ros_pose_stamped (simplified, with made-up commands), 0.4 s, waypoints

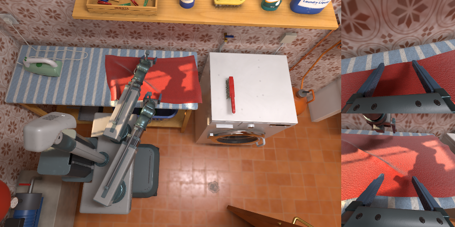R 249 459 46, 10 78 -62, 99 -12 0, 80. L 202 755 44, 10 77 -63, 99 -12 0, 80. Camera 348 -144 1400, 1 33 -95, 100 3 2
right_pose: {position: {x: 0.2491, y: 0.4585, z: 0.0462}, orientation: {x: -0.675, y: -0.597, z: -0.327, w: 0.287}}
right_gripper: {position: 0.0800}
left_pose: {position: {x: 0.2017, y: 0.7546, z: 0.0443}, orientation: {x: -0.675, y: -0.599, z: -0.324, w: 0.284}}
left_gripper: {position: 0.0800}

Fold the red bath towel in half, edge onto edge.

right_pose: {position: {x: 0.2486, y: 0.4583, z: 0.0175}, orientation: {x: -0.674, y: -0.596, z: -0.327, w: 0.287}}
left_pose: {position: {x: 0.2012, y: 0.7541, z: 0.0166}, orientation: {x: -0.675, y: -0.600, z: -0.323, w: 0.284}}
